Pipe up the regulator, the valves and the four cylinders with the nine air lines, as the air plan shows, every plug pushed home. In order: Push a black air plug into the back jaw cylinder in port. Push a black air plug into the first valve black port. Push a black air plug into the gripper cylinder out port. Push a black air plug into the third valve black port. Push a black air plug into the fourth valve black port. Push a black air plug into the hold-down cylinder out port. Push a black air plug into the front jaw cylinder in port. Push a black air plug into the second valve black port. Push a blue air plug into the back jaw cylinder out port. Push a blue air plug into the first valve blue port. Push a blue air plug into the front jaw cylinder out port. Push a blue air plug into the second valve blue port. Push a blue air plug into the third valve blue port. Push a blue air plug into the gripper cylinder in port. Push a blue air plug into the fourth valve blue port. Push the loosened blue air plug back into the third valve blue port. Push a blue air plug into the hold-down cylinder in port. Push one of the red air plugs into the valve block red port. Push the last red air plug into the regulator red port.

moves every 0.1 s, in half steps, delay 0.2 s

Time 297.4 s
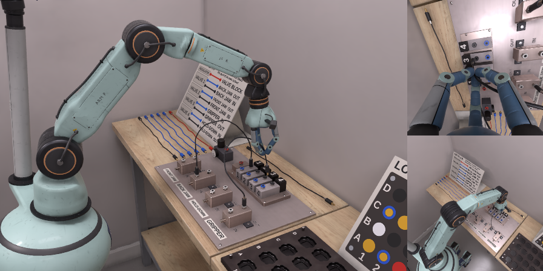C526 R545648533513599492404514524002t500490647i507504647m493505647e459556516

hold
hold
R502500500500500502500
R502498500501500506500
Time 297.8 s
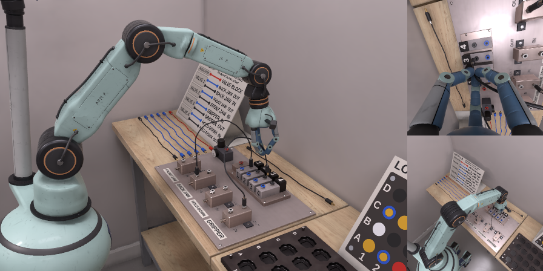C526 R545648533513599492404514524002t500490647i507504647m493505647e459556516

R504500500501500510500
R504500498502502514500
R504502498502500514500
R504500500502500514500
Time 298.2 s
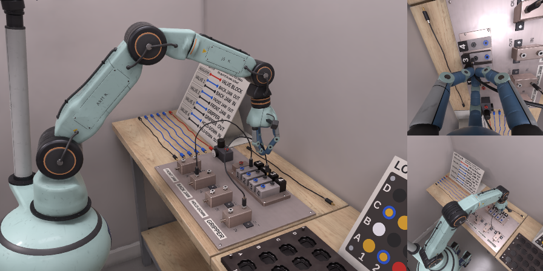C526 R546648533507599492403509524002t500490647i507504647m493505647e462559516

R506500499502500514500
R506500497502500514500
R506500497500500514500
R504500498500500514500
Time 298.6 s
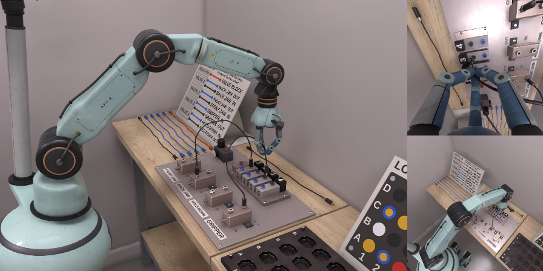C526 R547648533496600494403497524002t500490647i507504647m493505647e467564516

R504500500501500512500
R502500498501500508500
hold
hold
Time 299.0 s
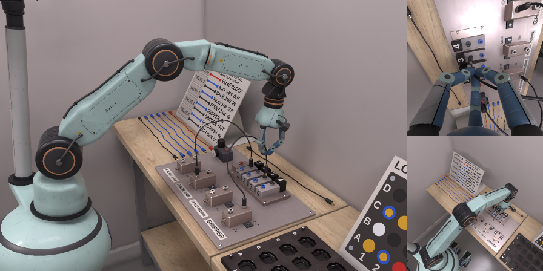C526 R547648532488599494403490524002t500490647i507504647m493505647e472570516

hold
hold
hold
hold
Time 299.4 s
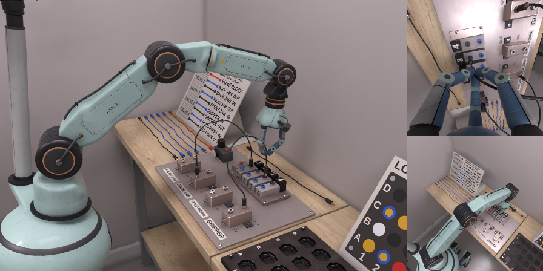C526 R547648532487599494404489524002t500490647i507504647m493505647e472570516

hold
hold
hold
R500500502
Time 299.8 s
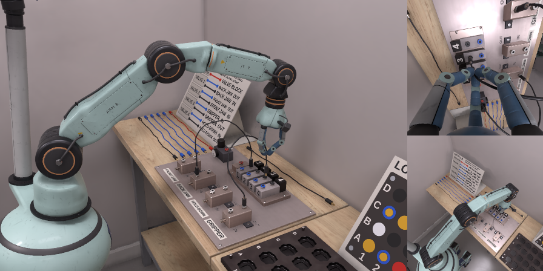C526 R547648532487599494404489524002t500490647i507504647m493505647e472570516

R500502502
R498502502
R496502502
R496502502
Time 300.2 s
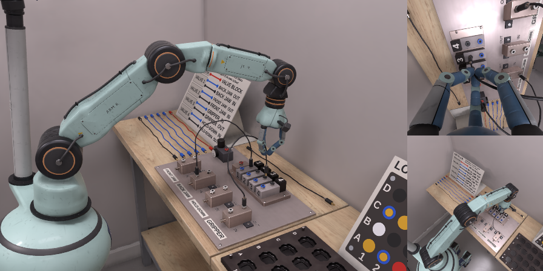C526 R547648533487599494404489524002t500490647i507504647m493505647e472570516

hold
hold
hold
hold
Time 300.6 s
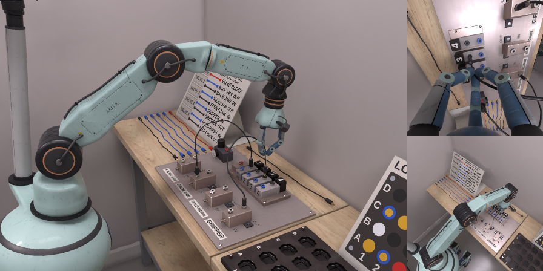C526 R547649533487599494404489524002t500490647i507504647m493505647e472569517

hold
hold
hold
hold
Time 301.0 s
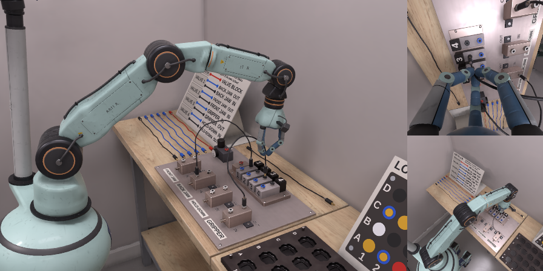C526 R547649533487599494404489524002t500490647i507504647m493505647e472569517

hold
hold
R498502498
hold
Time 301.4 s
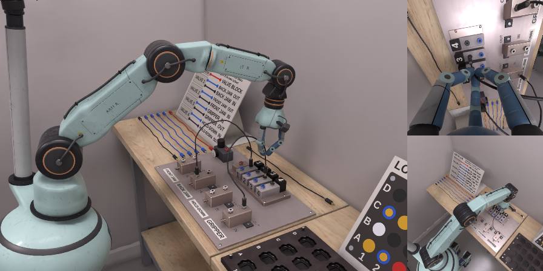C526 R547649533487599494404489524002t500490647i507504647m493505647e472569517

hold
hold
R500504502
hold
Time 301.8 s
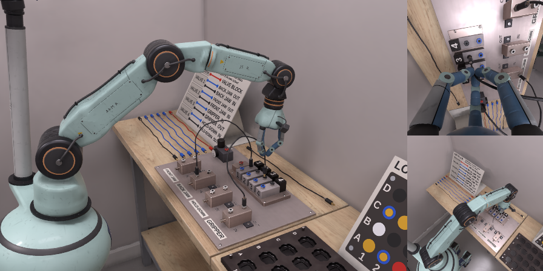C526 R546649533487599494404489524002t500490647i507504647m493505647e471569516

R500506500
hold
R500506500
R500506500
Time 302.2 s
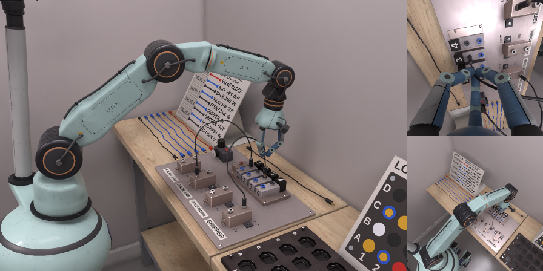C526 R546650533487599494404489524002t500490647i507504647m493505647e472569517

hold
hold
R500502500
hold
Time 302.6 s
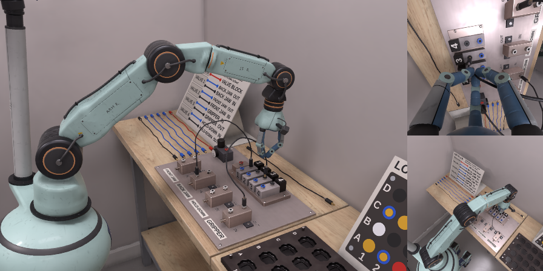C526 R546650533487599494404489524002t500490647i508505647m493505647e472570517

hold
hold
Rt500498499i502501499m497501499
hold
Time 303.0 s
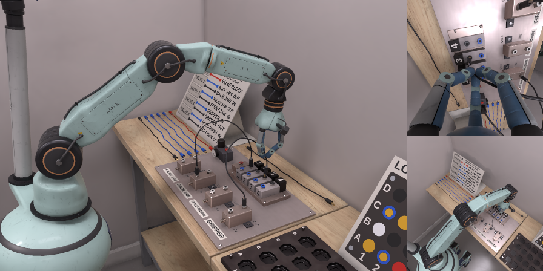C526 R546651533487599494404489524003t500490647i508505647m493505647e472570517

Ri502501500
hold
hold
hold
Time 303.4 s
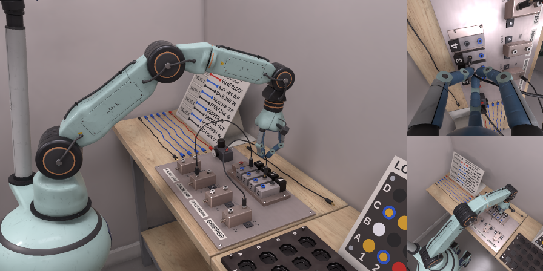C526 R546651533487599494404489524007t500488646i510506647m490506646e472570517

hold
hold
hold
hold
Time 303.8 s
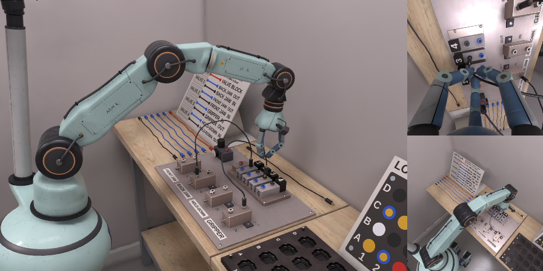C526 R546651533487599494404489524007t500488646i510506647m490506646e472570517

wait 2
R500502500
R500504500
R500506498
R500506498
R502508500
R502508500
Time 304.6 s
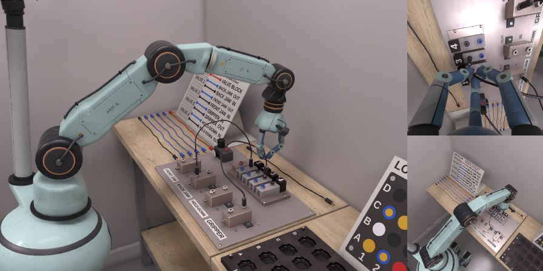C526 R546652533487599494404489524007t500488646i510506647m490506646e472570517

R502508500
R500506498
R500506498
hold
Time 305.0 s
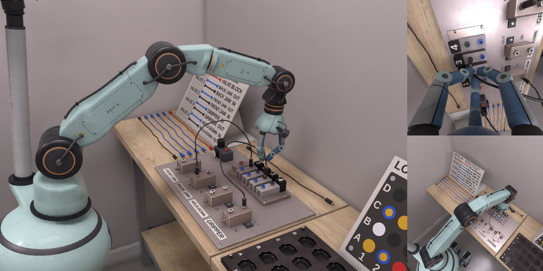C526 R547653532487599494404489524007t500488646i510506647m490506646e472570517

hold
hold
hold
hold
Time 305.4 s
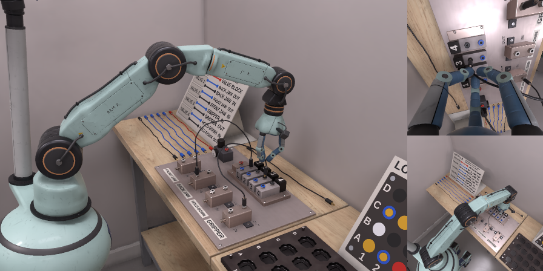C526 R547654532487599494404489524007t500488646i510506647m490506646e472571517

hold
R500502500
R500506500502500498500
R502508500504500496500
R502508500
R500510500502500496500
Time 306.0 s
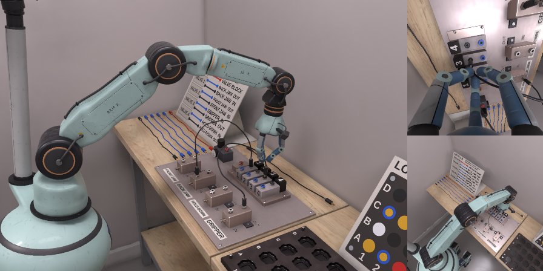C526 R547655532488599494403490524007t500488646i510506647m490506646e472570516

R500512500501500494500
R502510500503500494500
R502510500
R502512500502500496500
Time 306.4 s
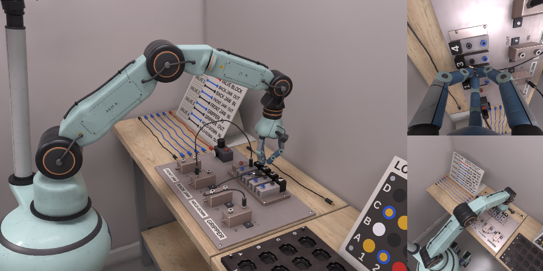C526 R547657532492600496403493524007t500488646i510506647m490506646e471568516

R500512500502500496500
R500508500502500496500
R500506498502500498500
R502504500502500498500
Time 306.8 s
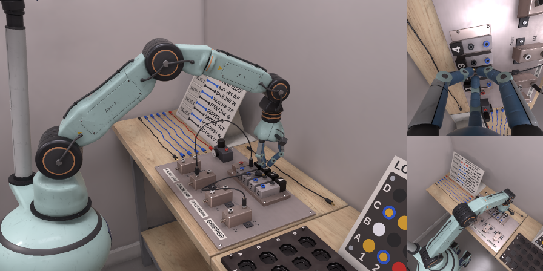C526 R547659532494600498403495524007t500488646i510506647m490506646e470568516

hold
hold
hold
hold
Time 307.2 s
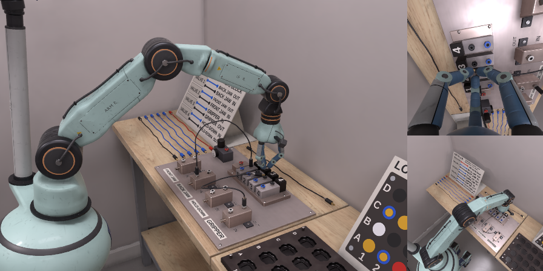C526 R548660532496600498403496524007t500488646i510506647m490506646e470567516

R494498501500500496500t500494500i505503500m495503500
R488496499499498492500
R484494500498496486500
R484494500498496484500
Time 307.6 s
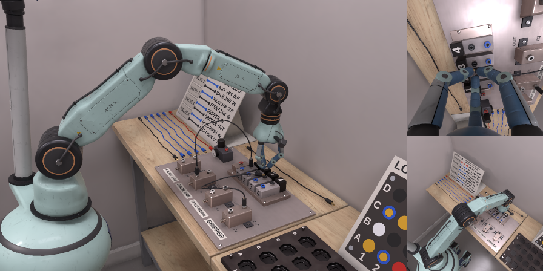C526 R547660532498600498403498523012t500485646i512507647m488507646e468565515

R482494500498496484500
R480496502496496482500
R480496502496496482500
R480498502498496482500
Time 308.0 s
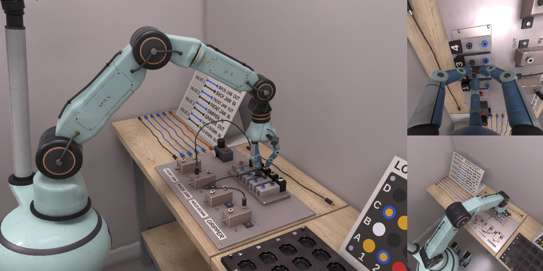C526 R543659532510600497403510520019t500482646i515509647m485509646e460557516

R482500502498496482500
R482500502498496482500
R482502502496496484500
R480504502496498482500
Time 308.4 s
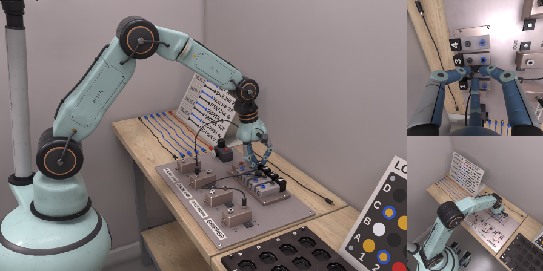C526 R540658533523597496404523517019t500482646i515509647m485509646e453551515

R482504502498498482500
R482504504498498482500
R484506502496498482500
R484506502496498482500
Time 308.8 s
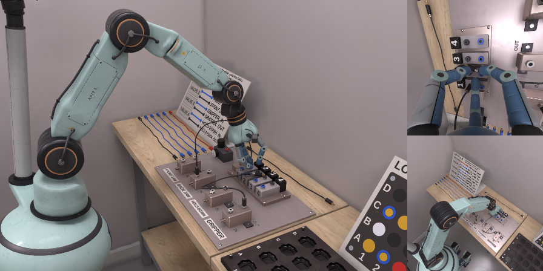C526 R536659533536593494408536514019t500482646i515509647m485509646e447547516

R484508502496498482500
R484510502498498482500
R486510502498496482500
R486510502498492484500
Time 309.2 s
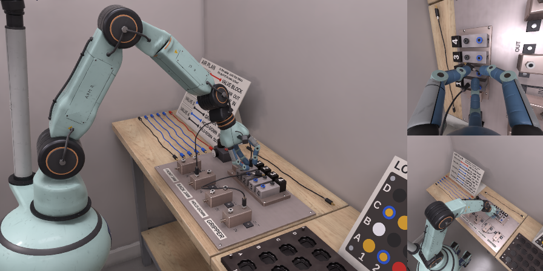C526 R533661533549587493414550512019t500482646i515509647m485509646e444545516

R486508502500490486500
R486510502501488488500
R488512499499488488500
R488512499498488486500
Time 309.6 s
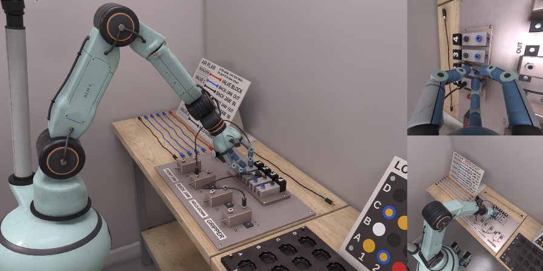C526 R530662534558581496419558507019t500482646i515509647m485509646e442544516

R490512499498488486500
R490512503501488488500
R492510503501490490500
R494506503501492492500
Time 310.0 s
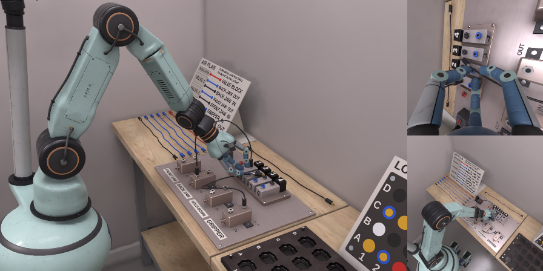C526 R528665534565576500424565499019t500482646i515509647m485509646e443545517

hold
hold
hold
hold
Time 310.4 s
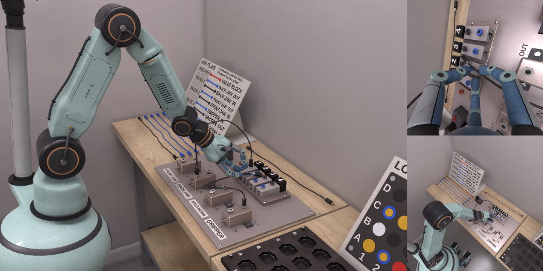C526 R527666534569572504428569496019t500482646i515509647m485509646e443545517

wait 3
R502504500
R504506502500498498500
R508508501502496496500
R510508501502496496500
R510510499500494496500
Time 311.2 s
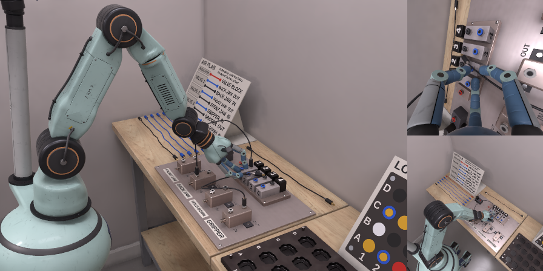C526 R528667535570571505429570495019t500482646i515509647m485509646e445546517

R508510499
R506508501502496498500
R506504501
hold
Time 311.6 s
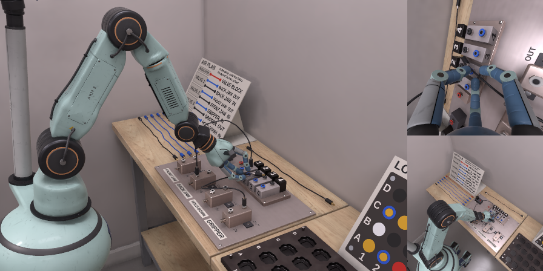C526 R530669535571570508430571493019t500482646i515509647m485509646e447548517

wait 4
Ri493496500m507496500
hold
Ri493496499m507496500
Ri496497499m504497500
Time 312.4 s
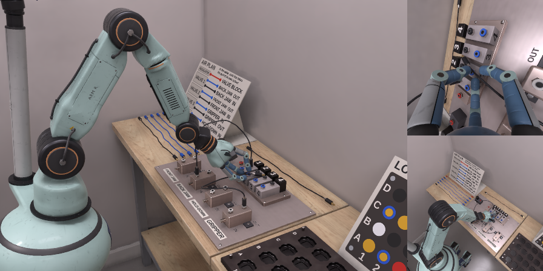C526 R530669535571570508431572493016t500482646i513508647m487508647e448548517

hold
Ri498499500
hold
hold
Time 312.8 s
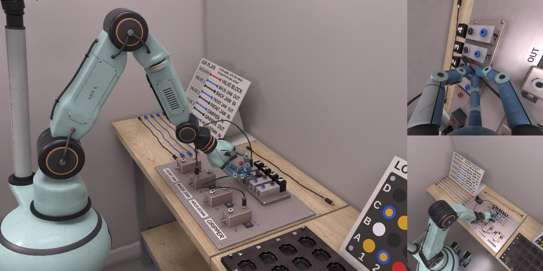C526 R530669535571570508431572493009t500482646i509504647m492504647e448548517

hold
hold
R496500498
R493500495
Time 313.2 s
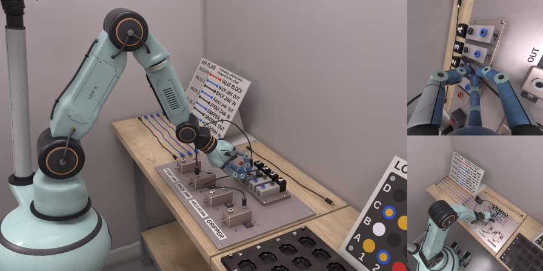C526 R530669535571570508431572493008t500482646i509504647m491504647e448548517

R491498493
R487498493
R487500493
R487500493
